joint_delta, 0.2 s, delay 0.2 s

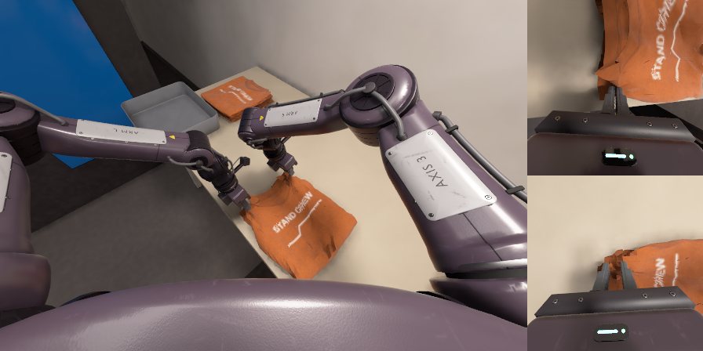R joints 98 -7 -133 64 -75 11 28, 547 -97 75, 11 -41 -91, -75 -63 20, 20. L joints 97 34 -125 106 -40 12 112, 407 57 57, -12 -37 -92, -72 -60 34, 2. Torso joints 749. Base. Head 0 55. Camera 122 -3 651, 57 0 -82, 0 -100 0

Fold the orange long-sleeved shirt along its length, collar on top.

R577651549699534442545500 L500500500500500500500499 B500500500
